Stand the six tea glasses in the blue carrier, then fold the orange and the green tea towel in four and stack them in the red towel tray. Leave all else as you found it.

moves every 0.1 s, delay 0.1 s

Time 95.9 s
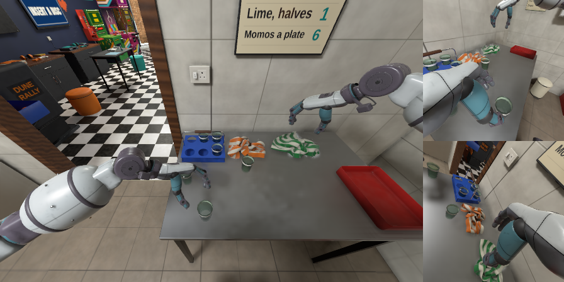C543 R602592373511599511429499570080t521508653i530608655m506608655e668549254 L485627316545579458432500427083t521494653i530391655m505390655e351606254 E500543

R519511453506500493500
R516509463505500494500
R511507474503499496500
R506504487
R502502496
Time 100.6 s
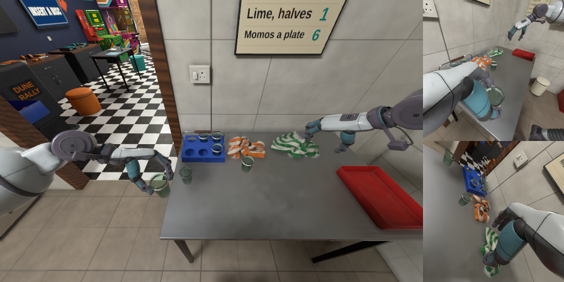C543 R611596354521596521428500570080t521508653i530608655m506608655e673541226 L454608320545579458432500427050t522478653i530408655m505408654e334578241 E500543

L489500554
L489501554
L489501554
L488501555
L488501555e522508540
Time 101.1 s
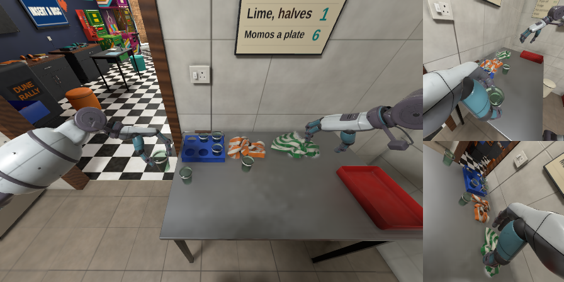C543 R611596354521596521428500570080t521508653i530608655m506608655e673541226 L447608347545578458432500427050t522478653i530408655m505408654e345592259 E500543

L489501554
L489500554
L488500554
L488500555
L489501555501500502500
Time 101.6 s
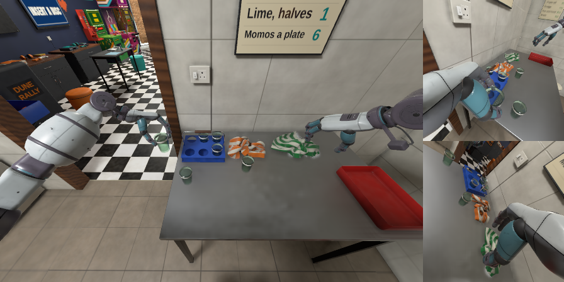C543 R611596354521596521428500570080t521508653i530608655m506608655e673541226 L441608375546578458432500427050t522478653i530408655m505408654e358596279 E500543

L490501555
L496503554
L505507551e534488541
L522513541e533493534
L537518530e532500526
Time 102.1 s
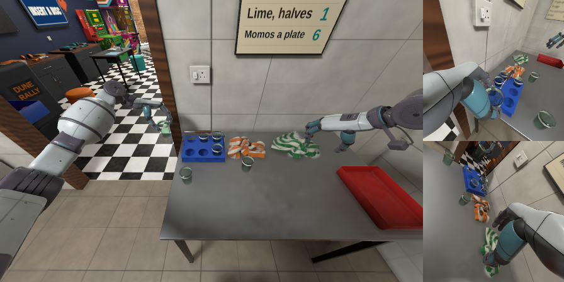C543 R611596354521596521428501570080t521508653i530608655m506608655e673541226 L437609403545578457431500427050t522478653i530408655m505408654e374592301 E500543

L547522519e530508518
L550522513e528510514
L549522511e527510512
L544524510e526510510
L530524507e519510506
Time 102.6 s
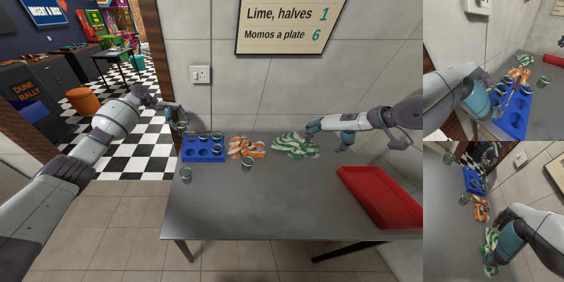C543 R611596354521596521428500570080t521508653i530608655m506608655e673541226 L459620414545579458431500427050t522478653i530408655m505408654e390594312 E500543

L516522503e511509501
L505514500e504506499
L501504500e500502499
hold
hold
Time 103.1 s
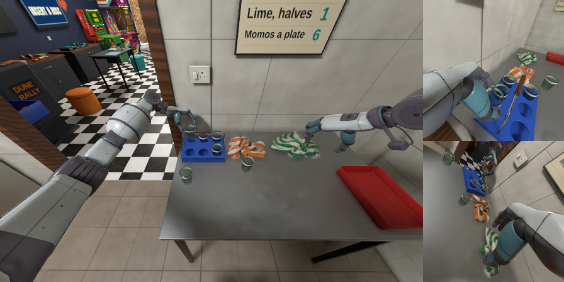C543 R611596354521596521428500570080t521508653i530608655m506608655e673541226 L467628416545579458432500427050t522478653i530408655m505408654e396597313 E500543

R489495502502499499500t500499500i500501500m500502500 L501508500
R475490504504498497500t500498500i500502500 L501517501
R460486506505497496500 L500523500
R452485507506496495500 L499522501
R446488508506495495500e496510537 L500520501
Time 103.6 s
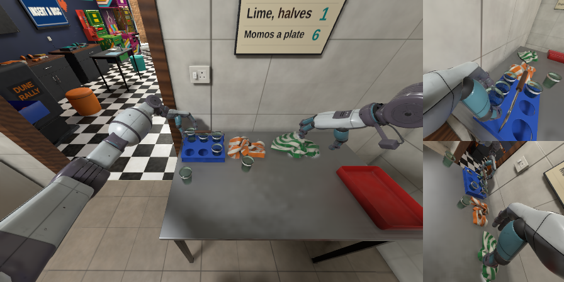C543 R602593355523594526427500568083t521506653i530610655m505610655e672542231 L467634416545579458432500427050t522478653i530408655m505408654e397600313 E500543

R445492508507495495500e493510542 L501519500t501485498i500509499m501505499
R445496509507494495500 L501511500500500500500t500495500i500503500m500502500
R445502508507494495500 L500505500t500501500i500499500m500499500
R446508508507495495500
R450518507507495495500 Li500499500m500499500
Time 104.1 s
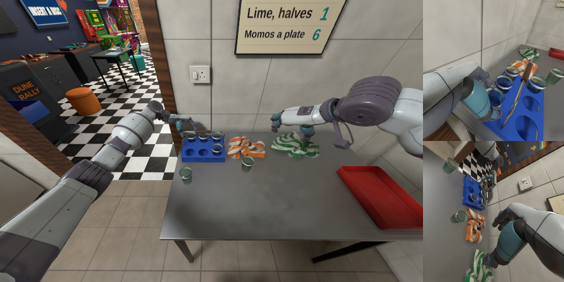C543 R574589360529588538421499561083t521506653i530610655m506610655e668549253 L468641416545579458432500427052t522479654i530407655m505408654e399602313 E500543

R459532506505496496500 Lt500501500i500499500m500499500
R470544504504497497500e487522524 Lt500503500i500497500m500497500
R477550503503497498500e489523517 Lt500507500i500493500m500493500
R480551502503497499500e489525513 Lt500505500m500493500
R480553502503498499500e488529513
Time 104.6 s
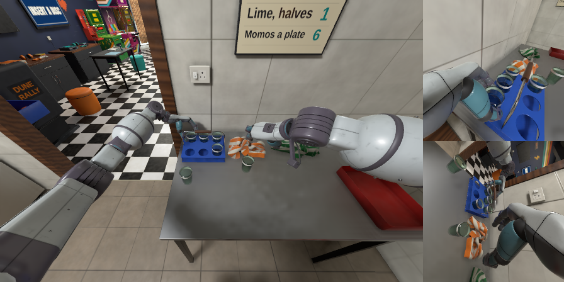C543 R554606364532582547417500556084t521506653i530610655m506610655e660560270 L468641416545579458432500427059t522483653i530403655m505404654e399602312 E500543

R481548503503498498500 L499497501
R484539502502498498500 L494489505t500499500
R489528501502499499500 L490479509t500501500i500499500m500499500
R495515500 L486469510t500504500i500495500m500496500
R499506499 L484464508501500501500t500507500i500493500m500493500
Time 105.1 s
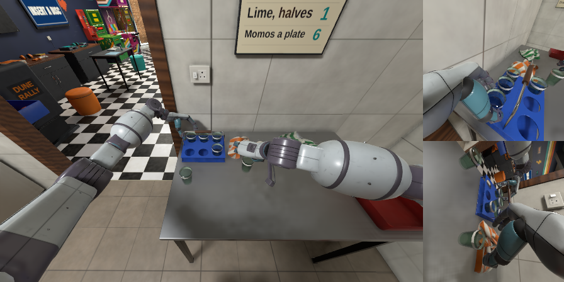C543 R546628365533579551416500554084t521506653i530610655m506610655e654573276 L465637417545579458432500427066t522485653i530399655m505399654e399599313 E500543

L481459500502499502500e481481500
L480455491502499503500
L479453484503499504500
L479454480503499504500
L480453480503499504500
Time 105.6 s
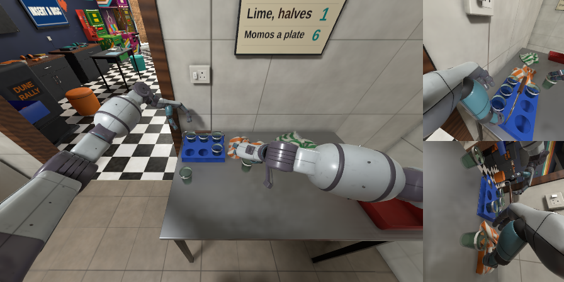C543 R545630365533579552415500553084t521506653i530610655m506610655e654574276 L455614416541583462433500426080t522492653i530392655m505392654e385590311 E500543

L479453480503499504500
L477456477503499505500
L473461474504499505500e466483481
L468471469505499506500
L464482465505498507500
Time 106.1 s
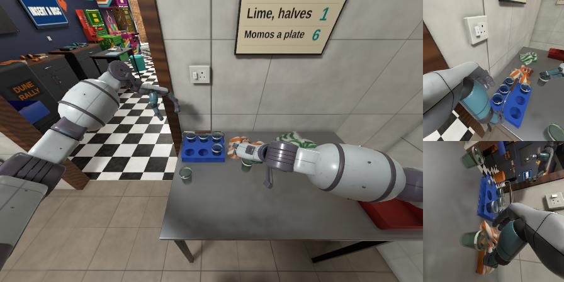C543 R545630365533579552415500553084t521506653i530610655m506610655e654574276 L444593405535588469435499424080t522492653i530392655m505392654e372584304 E500543

L462491462506498507500
L461497462506498507500
L461500462506498508500
L461500462506498508500
L462500461506498508500e465480449
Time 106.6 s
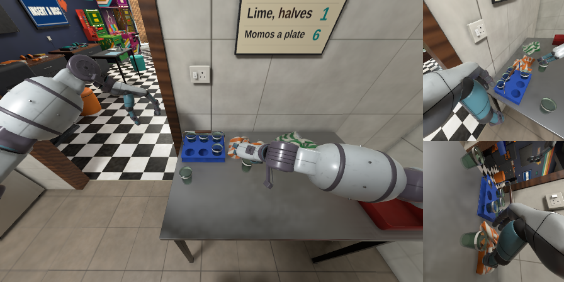C543 R545629365533579552415500553084t521506653i530610655m506610655e654574276 L424588386523595481438499421080t522492653i530392655m505392654e352579283 E500543

L462502461505498508500e466476446
L462506462506498508500
L462511463506498508500
L463513464505498507500
L466513466505498507500
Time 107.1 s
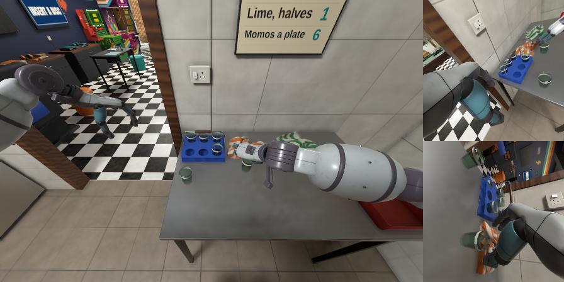C543 R545629365533579552415500553084t521506653i530610655m506610655e654574276 L404591367509599493441500419080t522492653i530392655m505392654e334566253 E500543

L473512473504499505500
L481508481503499504500
L490505491
L497502497
hold
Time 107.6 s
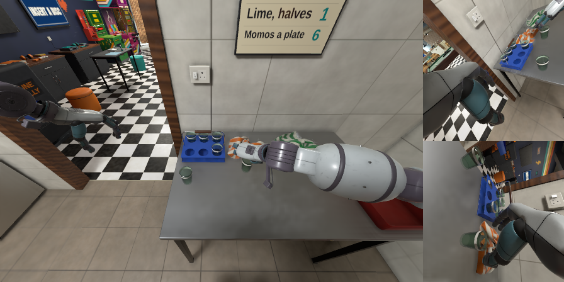C543 R545629365533579552415500553084t521506653i530610655m506610655e654574277 L391596355500600500444500417080t522492653i530392655m505392654e328547233 E500543

hold
R501509500
R502520500t500502500i500499500m500498500
R502527500t500505500i500495500m500496500
R501526501t500505500i500497500m500499500
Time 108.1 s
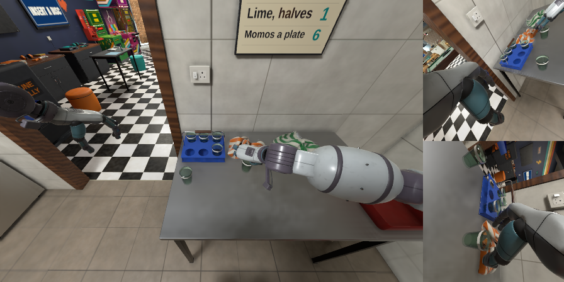C543 R546633365533579552416500554083t521506653i530610655m506609655e654576276 L391596355500600500444500417080t522492653i530392655m505392654e328547233 E500543

R500524501t500501500i500499500m500499500
R499520500t500501500i499500500e498505500
R500511500t500507500i500495500m500497500e499501500
Rt500501500i500499500m500499500
Rt500504500i500498500m500498500
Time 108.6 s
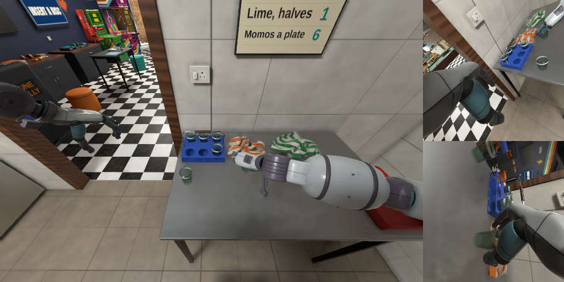C543 R546644365533579552416500554075t522511653i530606655m506607655e652580275 L391596355500600500444500417080t522492653i530392655m505392654e328547232 E500543

Rt500497500i500501500
Rt500501500i500498500m500498500
R500500500t500504500i500495500m500495500
Rm500495500
Rt500504500i500495500m500495500
Rt500504500i500495500m500495500
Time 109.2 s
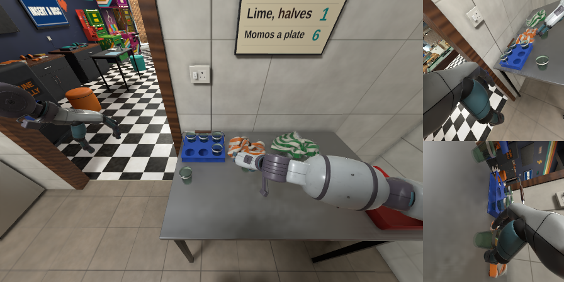C543 R546644365533579552416500553064t522516653i530600655m506601655e652580275 L391596355500600500444500417080t522492653i530392655m505392654e328547233 E500543

Ri500495500m500495500
Rt500504500i500495500m500494500
Rt500504500i500495500m500494500
Rt500499500i500495500m500499500
Ri500495500
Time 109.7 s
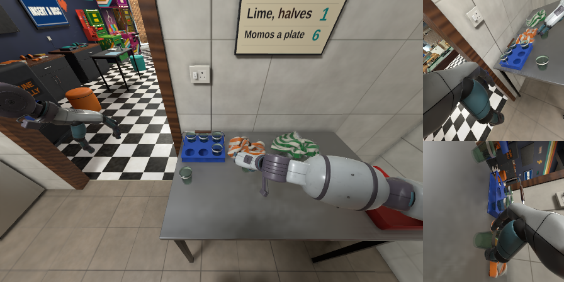C543 R546644365533579552416500553054t522520653i530593655m506594655e652580275 L391596355500600500444500417080t522492653i530392655m505392654e328547233 E500543

Rt500504499i500498499m500498499
Rt500513499i500495499m500495499
Rt501520497i500491498m500493498
Rt501520497i500489498m500493498
R499498500t501520497i500488498m500491498
R498489499
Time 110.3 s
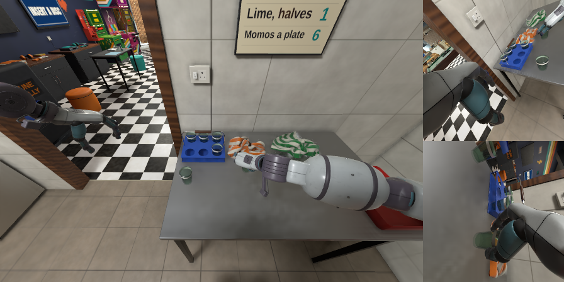C543 R546644365533579552416500554050t522522653i530591654m505593654e652580275 L391596355500600500444500417080t522492653i530392655m505392654e328547233 E500543

R493479496
R480479489
R465487482
R455493480e475518528
R451494485e469520533
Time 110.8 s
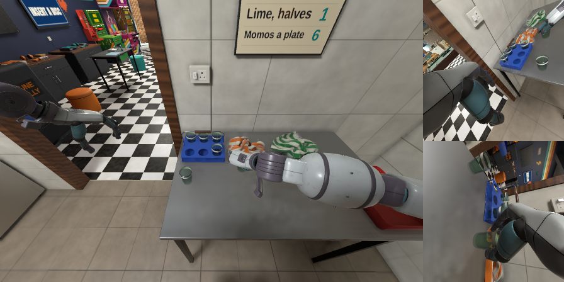C543 R536637360533579552415500553050t522521653i530590654m505593654e649581279 L391596355500600500444500417080t522492653i530392655m505392654e328547233 E500543

R450491494e463519537
R450488501e459517539
R451484509e457511540
R453483515e457507539
R455484521e457503536
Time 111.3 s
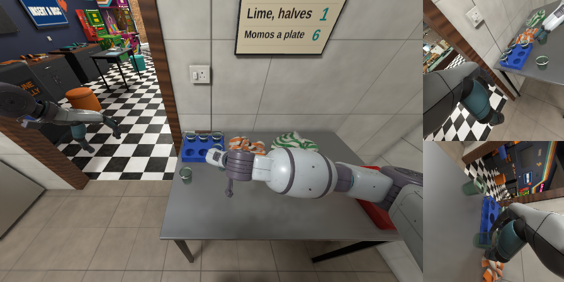C543 R510631360533579552416500553050t522521653i530590654m505593654e630590298 L391596355500600500444500417080t522492653i530392655m505392654e328547233 E500543

R458486526e459501533
R464489534e463498528
R470494540e468497523
R476498543e473496518
R481502541e478497514
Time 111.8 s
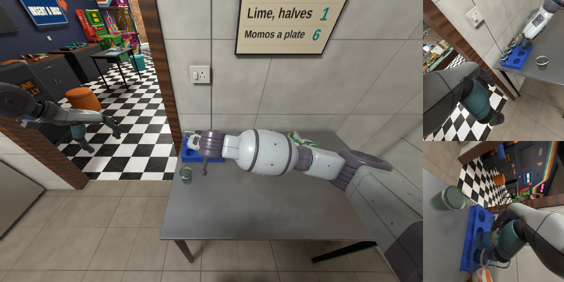C543 R491625376534579551416501554050t522521653i530590654m505593654e610590314 L391596355500600500444500417080t522492653i530392655m505392654e328547233 E500543

R489510529
R495515515
R499512505
hold
hold
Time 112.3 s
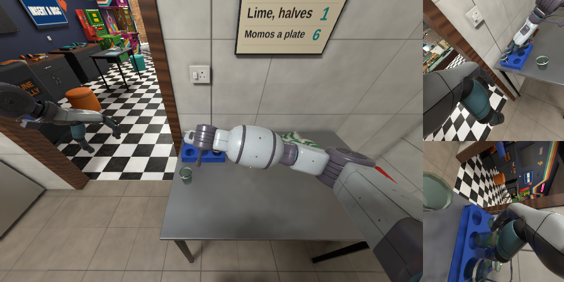C543 R486630387533579551416501554050t522521653i530590654m505593654e602591318 L391596355500600500444500417080t522492653i530392655m505392654e328547232 E500543

hold
hold
hold
R500508500
R500516500
R500522500
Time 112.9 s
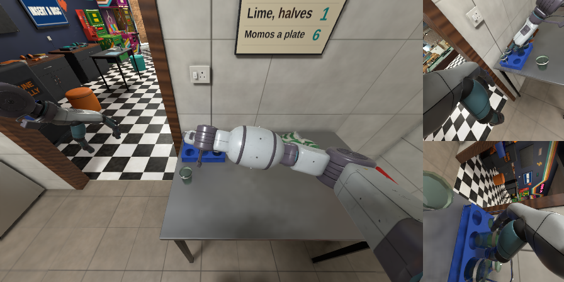C543 R486631387533579552415500553050t522521653i530590654m505593654e602592317 L391596355500600500444500417080t522492653i530392655m505392654e328547232 E500543

R500520500
R500520500
R500518500t501515498i499491499m501494499e500506497
R500511500t500505500i500497500m500498500
Rt500499500i500501500m499500500
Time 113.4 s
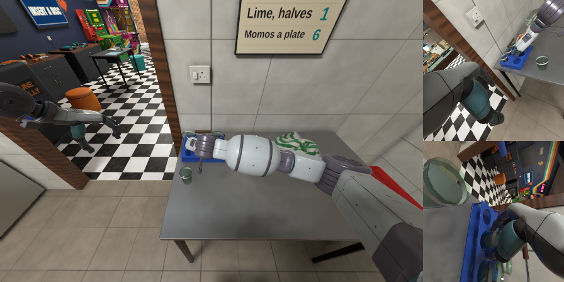C543 R486642387533579552415500553050t522521653i530590655m505593655e602597315 L391596355500600500444500417080t522492653i530392655m505392654e328547232 E500543

Rm500501500
Ri500501500
Rt500499500i500501500m500501500
Rt500498500i500503500m500503500
Rt500494500i500509500m500507500
hold
Rt500498500
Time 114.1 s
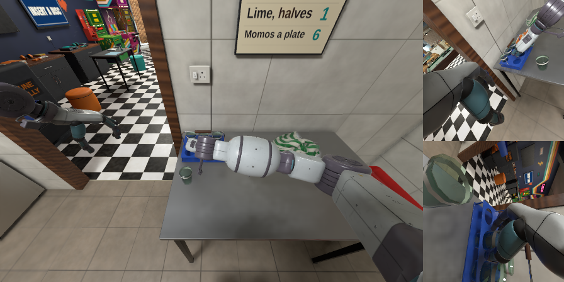C543 R486643387533579552415500553059t522517653i530595655m505598655e602597315 L391596355500600500444500417080t522492653i530392655m505392654e328547232 E500543

hold
hold
R500498499
R497490494
R493479488t500499500i500501500
R488469482t500496500i500505500m501504500
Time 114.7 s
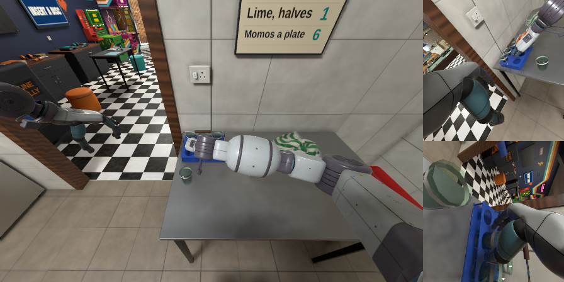C543 R486640385533579552415500553066t522515653i530601655m505602655e602596315 L391596355500600500444500417080t522492653i530392655m505392654e328547232 E500543

R487465478t500492500i500508500m501508500e492488510
R485465471t500492500i500508500m500508500
R483468463
R481479456
R480491451e479507505
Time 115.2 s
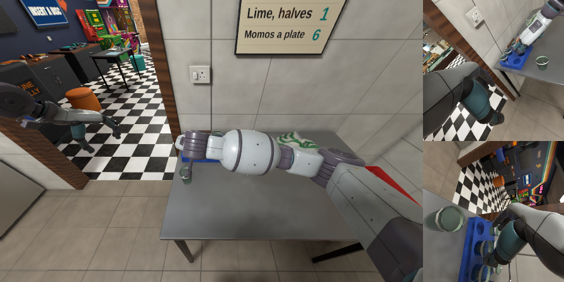C543 R478623370532579552415500553083t521506653i530610655m506610655e597593319 L391596355500600500444500417080t522492653i530392655m505392654e328547232 E500543

R479506451e477513503
R480514455e477516500
R485518465e482518497
R490515476e488513496
R496510488e494508498
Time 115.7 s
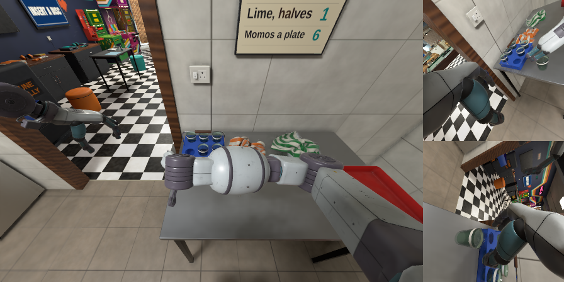C543 R469627349533579552415500553084t522506653i530610655m505610655e587599320 L391596355500600500444500417080t522492653i530392655m505392654e328547233 E500543

R499504496e498503499
Re500501500
hold
R500502500
R500510500
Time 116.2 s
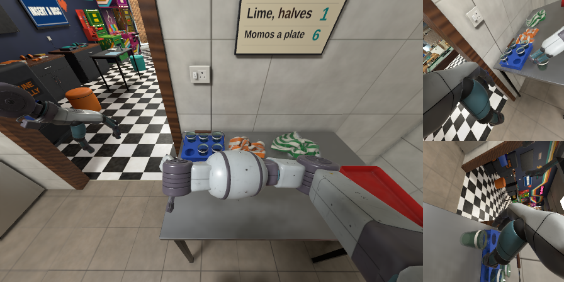C543 R468629347533579552415500553084t522506653i530610655m505610655e586601319 L391596355500600500444500417080t522492653i530392655m505392654e328547232 E500543

R500520500t500501500i500499500m500498500
R500526499t500505500i500496500m500495500
R501527500e504509493
R500524500t500501500i499500500m500500499
R500519500t500505500i500497500m500498499
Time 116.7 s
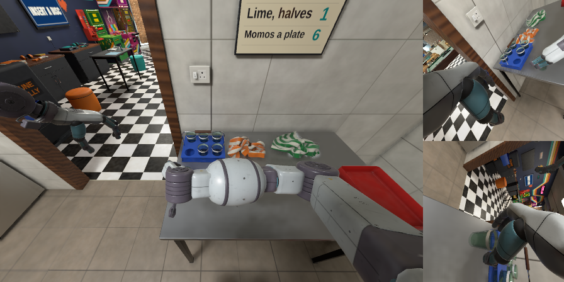C543 R468640346533579552415501553076t522510653i530607655m506606655e587605316 L391596355500600500444500417080t522492653i530392655m505392654e328547232 E500543

R500511500t499500500i500499500m500499500
Rt500502500
Rt500499500
hold
Rt500501500i500499500m500498500
Rt500504500i500496500m500495500
Rm500495500
